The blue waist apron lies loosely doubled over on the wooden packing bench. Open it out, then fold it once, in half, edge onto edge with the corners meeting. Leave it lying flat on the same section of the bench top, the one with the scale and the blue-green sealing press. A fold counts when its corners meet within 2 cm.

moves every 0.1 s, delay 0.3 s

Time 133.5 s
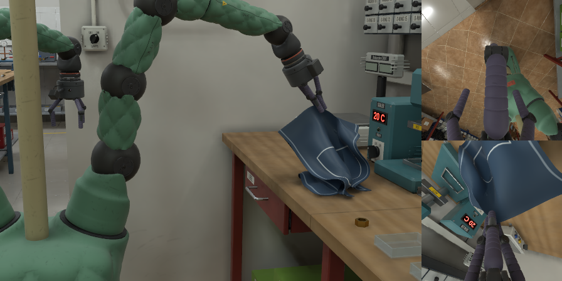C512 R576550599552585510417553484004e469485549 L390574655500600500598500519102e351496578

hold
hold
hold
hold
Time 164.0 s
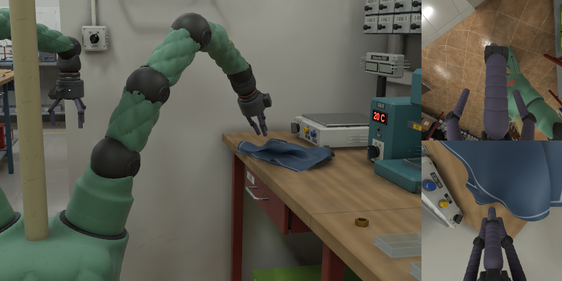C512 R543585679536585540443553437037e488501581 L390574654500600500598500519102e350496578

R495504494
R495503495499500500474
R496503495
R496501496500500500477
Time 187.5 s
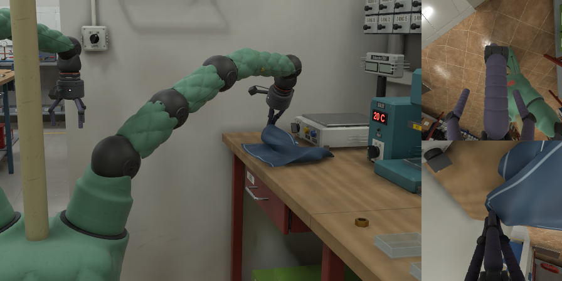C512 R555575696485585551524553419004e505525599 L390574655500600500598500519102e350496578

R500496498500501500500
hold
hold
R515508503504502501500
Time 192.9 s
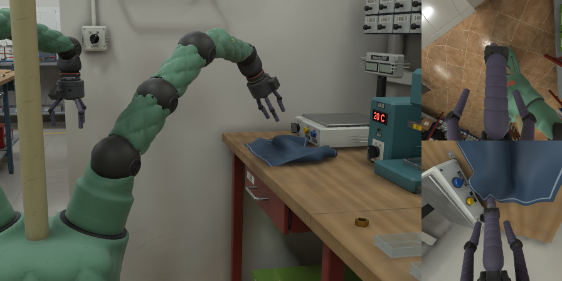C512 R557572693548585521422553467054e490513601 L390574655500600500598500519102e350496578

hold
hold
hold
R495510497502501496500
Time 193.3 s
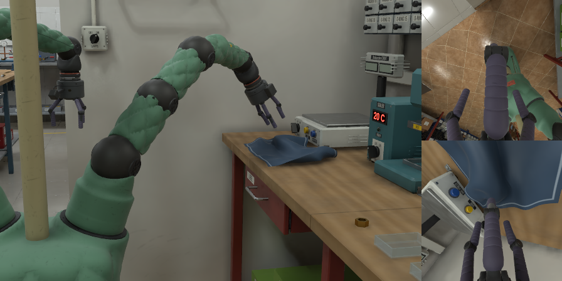C512 R556576693551585516420553474054e490515603 L390574655500600500598500519102e350496578

R491521496503501491500
R489524495503501490500
R490519496502501492500
R493513497502501494500
R495511497502500495500
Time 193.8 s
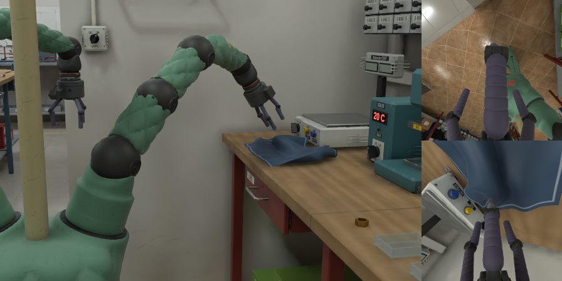C512 R555580693555582517422558476054e489513601 L390574655500600500598500519102e350496578

R495510498502500495500e497507502
R495510498502500495500e494514500
R495513498e493520500
R496520497501500498491e494525502
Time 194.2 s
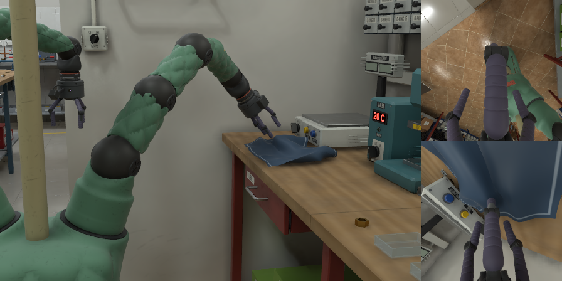C512 R553585692561577519426564478054e488513601 L390574655500600500598500519102e350496578

R497520497e495524502
R497515498500500499480
R496507498
R495507499500500500472
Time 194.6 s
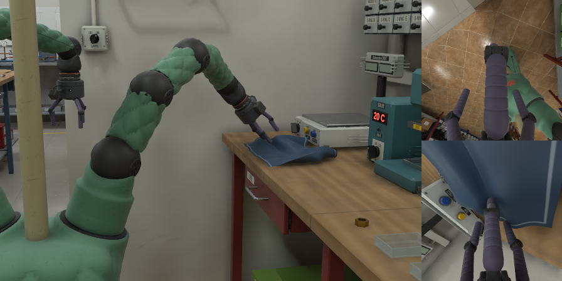C512 R552590692564574520429567479054e486519600 L390574655500600500598500519102e350496578

R496506499
R496505498500500501489e498508501
R495506498
R496506498500500501482
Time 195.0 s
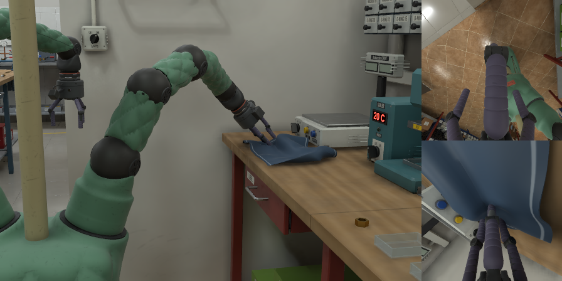C512 R551592691565574519430568479024e485521600 L390574655500600500598500519102e351496578

R496506499
R496506499
R496505499
hold
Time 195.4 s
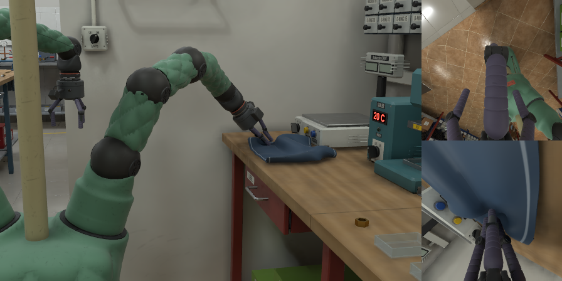C512 R550594691565574519429567479002e485522600 L390574655500600500598500519102e351496578

R497494496
R498477493
R499459486
R500445480
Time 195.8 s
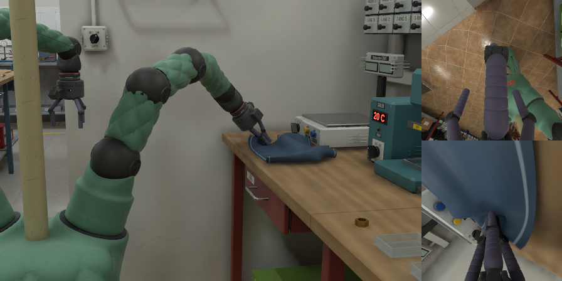C512 R550594691565573520429568480002e484522599 L390574655500600500598500519102e351496578

R500443473500501500500
R500447469
R500459472
hold
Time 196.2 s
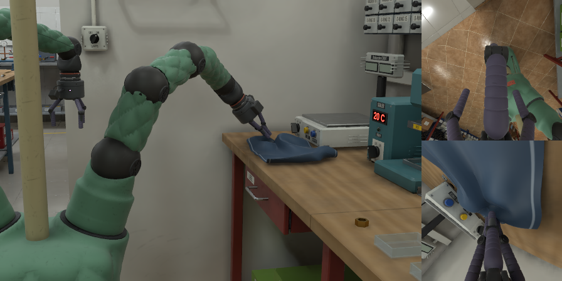C512 R550582687564574520429567479002e483515593 L390574655500600500598500519102e350496578

R499488490
R499496497499501500500
hold
hold
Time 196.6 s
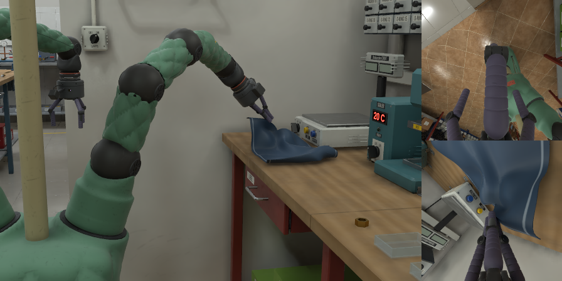C512 R550571679564574519429567480002e482509586 L390574654500600500598500519102e350496578

hold
hold
R502484482
R504471465500500501500
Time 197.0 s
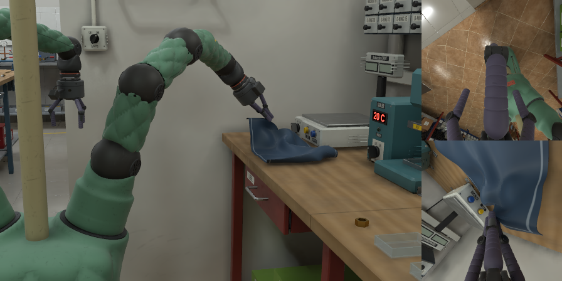C512 R550570679565574518429567480002e482509586 L390574655500600500598500519102e350496578

R506459450500501502500
R506458444500501503500
R506462442499502503500
R507467440499502503500
R508472436499502503500
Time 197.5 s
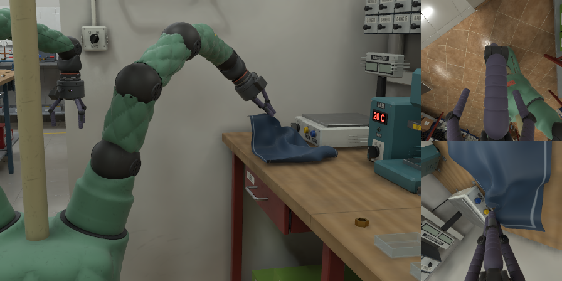C512 R551562669564575518428566480002e480503575 L390574654500600500598500519102e350496578

R509477434
R509482432499501503500
R510487432499502503500
R510491432499502503500
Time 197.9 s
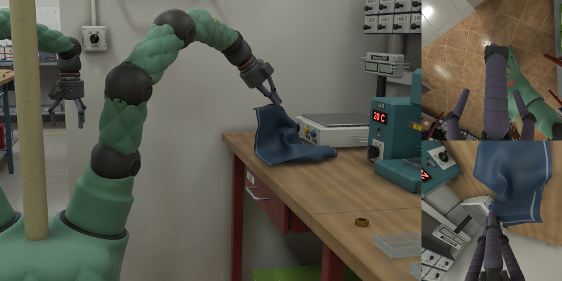C512 R554552650562577517426564481002e476497560 L390574655500600500598500519102e351496578

R510494432499502503500
R510498431499502503500
R510502431499501503500
R510507432499501503500
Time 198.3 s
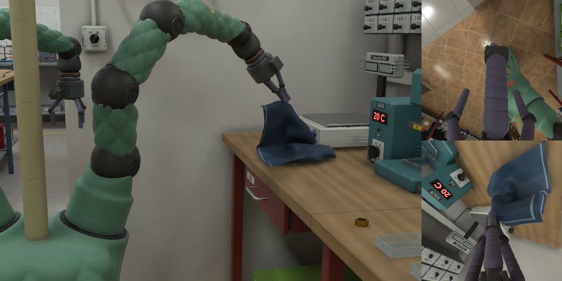C512 R558549629560579515424562482002e469493547 L390574655500600500598500519102e351496578

R511511433499502503500
R511516434
R511520435499502502500
R510524436499502502500
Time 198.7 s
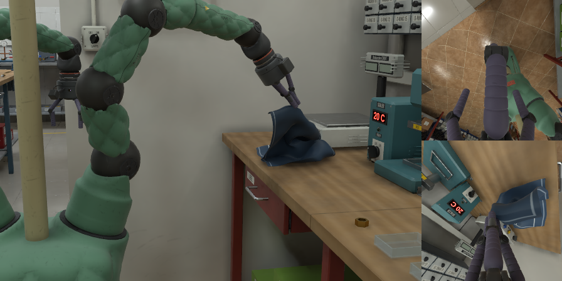C512 R561550607557581514421559482002e459490541 L390574655500600500598500519102e351496578

R510527437499502502500
R510530438499502502500
R511532439499501502500
R511534440499501502500
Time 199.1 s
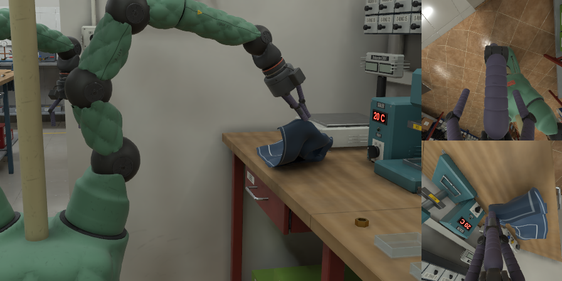C512 R565557587555582513419557483002e453489545 L390574655500600500598500519102e351496579

R510536442499501502500e515509517
R509539444e519514513
R509542447499501501500
R508546450
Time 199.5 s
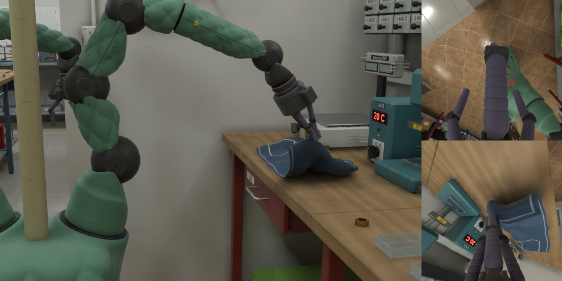C512 R569568568553584512418554484002e455490551 L390574655500600500598500519102e351496578

R507547455
R505535468
R502519482
R500505492
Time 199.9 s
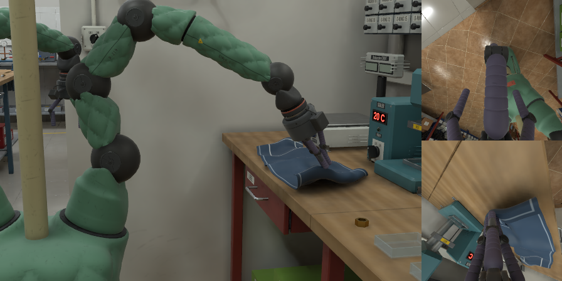C512 R572582552552585511417553484002e463495554 L390574655500600500598500519102e351495579

hold
hold
hold
R500495497500500500525
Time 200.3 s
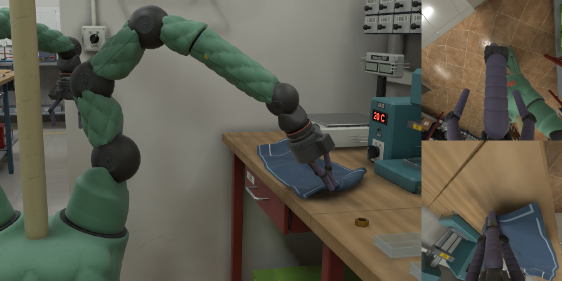C512 R573590546552585510417553484002e465497553 L390574655500600500598500519102e351495579

R500492495500500500540
R500488493500500500540
R500483492500500500540
R501468497500500500540
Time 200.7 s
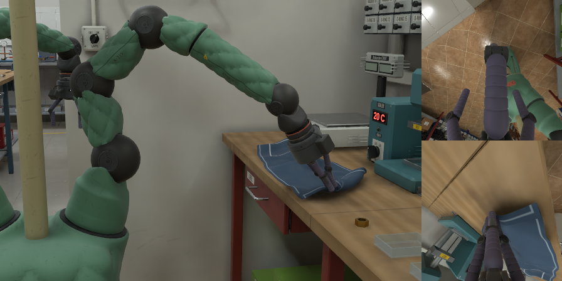C512 R573589545552585510417553484002e465497553 L390574655500600500598500519102e351495579

R502452504500500500526
R504442518
R505442530500500500511
R507447541
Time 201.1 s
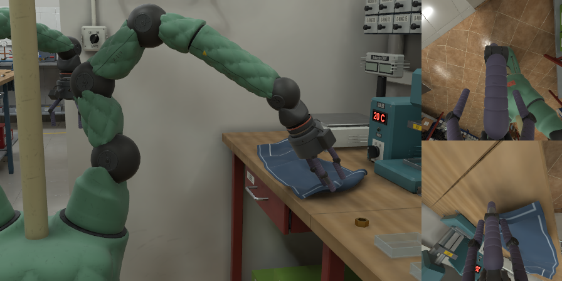C512 R573583544552585510417553484044e463495554 L390574655500600500598500519102e351495579

R507452548500500500508
R506458553
R505462557501500500512
R504468561
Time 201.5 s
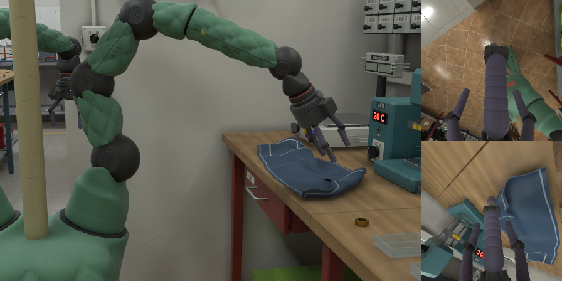C512 R575566554552585510417553484063e459491553 L390574655500600500598500519102e351495579

R502472563501500500515
R501477565
R500478566501500499515
R500481566
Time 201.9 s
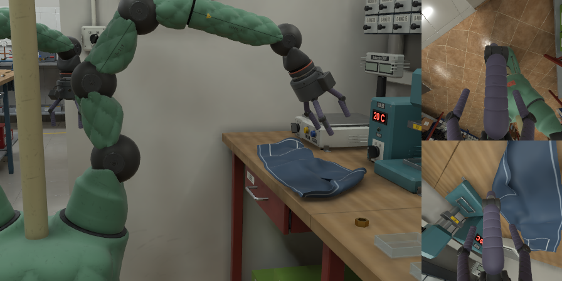C512 R577554572552585510417553484082e461489550 L390574655500600500598500519102e351495579

R500481563
R499487546
hold
hold
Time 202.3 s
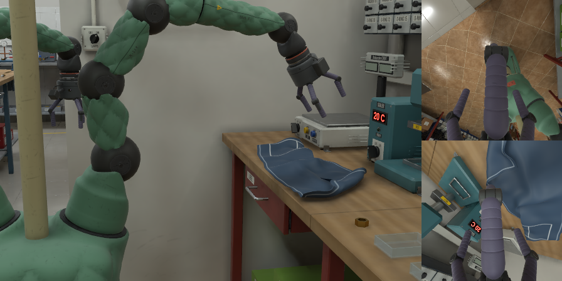C512 R578548594552585510417553484102e468490550 L390574655500600500598500519102e351495579

hold
R499498499
hold
R501505493500496500493
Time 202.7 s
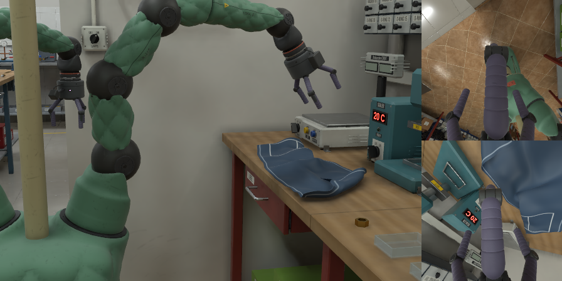C512 R577546603552585510417553485102e471490551 L390574655500600500598500519102e350495579

R504516483500489498500
R507526473501482497485
R509532467502479496500
R510533465502477495478e494506503
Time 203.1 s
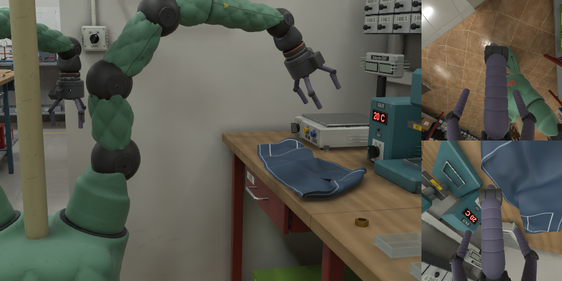C512 R578547602552585512418553481102e470490551 L390574655500600500598500519102e351495579

R511535464502477495500
R511535464502477495493
R510535464502477496500
R511537465502477496491
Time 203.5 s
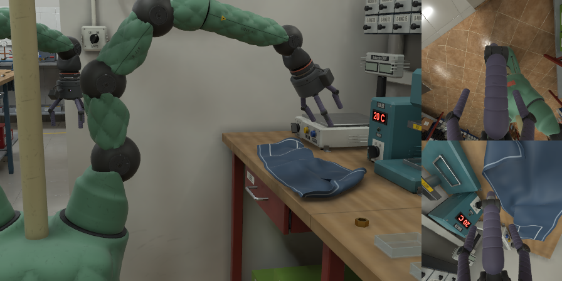C512 R581559591551582527427557463079e468491551 L390575655500600500598500519102e351496578

R511539467502476497500
R510545471501478497495
R508551477501482498500
R505547484501487499500
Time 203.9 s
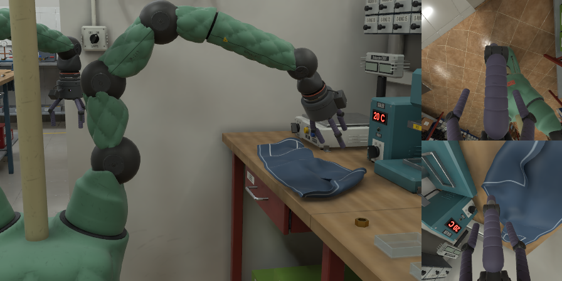C512 R585571580545580541440560447064e474496553 L390574655500600500598500519102e351496578

R502531491
R500514495500497499500
hold
hold
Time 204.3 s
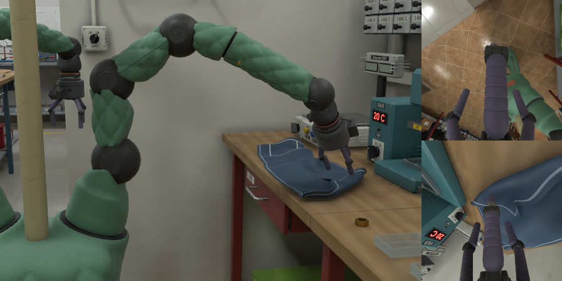C512 R587586575538579549451562439060e484503552 L390574655500600500598500519102e351496578

hold
R499507500
R498515500500500500488
R496516499
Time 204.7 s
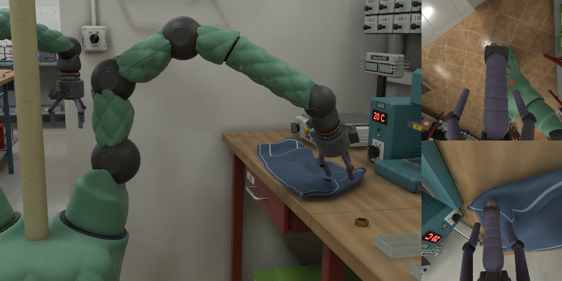C512 R587587574538579549452562438060e484504551 L390574655500600500598500519102e350496578

R496510498500500500477
R496504496
R496502496500500500470
R496501496
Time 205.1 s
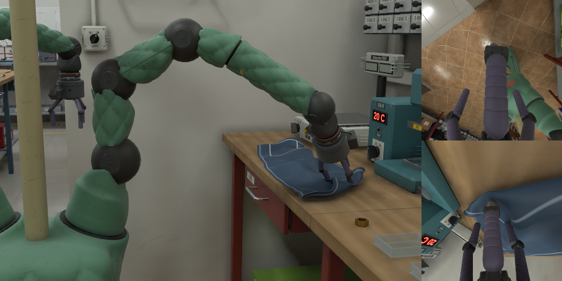C512 R587592574538579549452562438055e485505551 L390574655500600500598500519102e351496578

R497500496500500500490
R497501496
R497502496500500500491
R497504496500500501492
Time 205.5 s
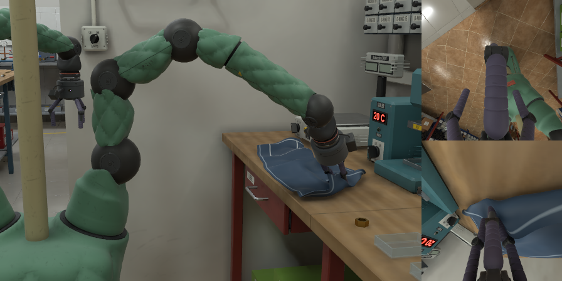C512 R585593573538579548452562438018e484505551 L390574655500600500598500519102e351496578

R497505496500500501495
hold
R499503496
R505486491
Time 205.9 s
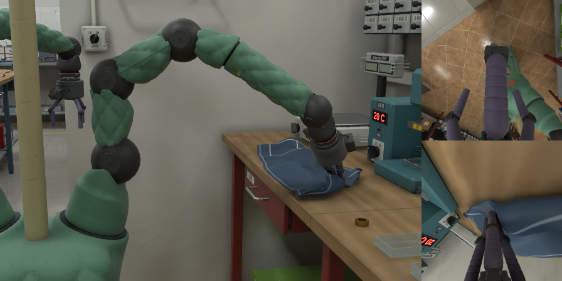C512 R585592573539578549452562438006e484505551 L390574655500600500598500519102e351496578

R513467485499501501500
R524455474499504501500
R531453469500506500500
R525467473
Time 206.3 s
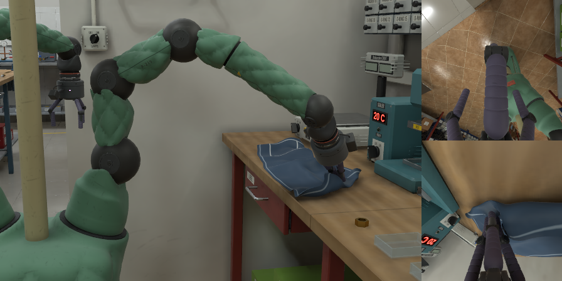C512 R587590571538578549452562438004e485504551 L390575655500600500598500519102e351496579

R515483483500503500500
hold
hold
hold
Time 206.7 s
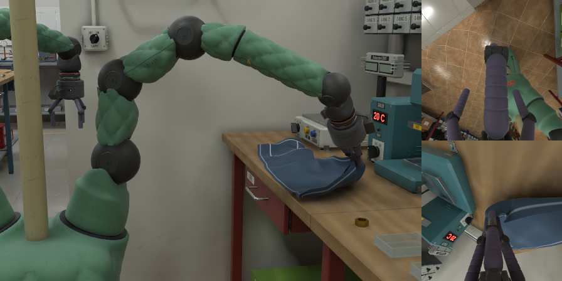C512 R595578563540579547448562441004e488503549 L390574654500600500598500519102e350496578

hold
R513508484
R526519470
R534534459
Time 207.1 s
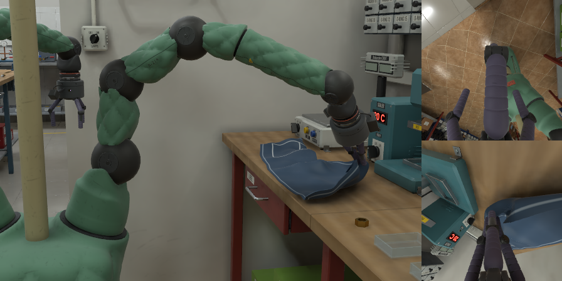C512 R595578563541579546448562441004e488503549 L390574655500600500598500519102e350496578

R533541459
R521532470
R510517483
R503505493
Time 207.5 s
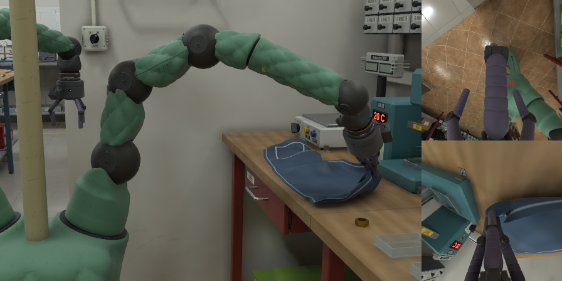C512 R604587553540579547448561441004e499511545 L390574654500600500598500519102e351496578

hold
hold
R499500499500500500490
R499498499500500500519
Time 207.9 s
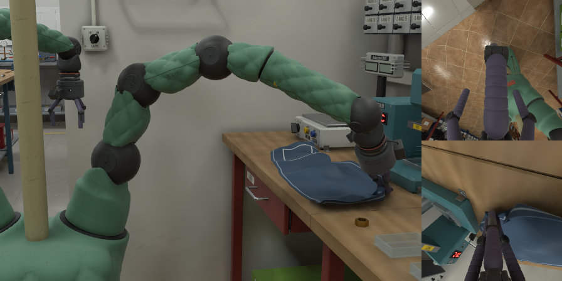C512 R607591549541579547448562441004e503514543 L390574655500600500598500519102e350496578

R501495497
R503492495500500500539
R504488493
R502480493500500500539
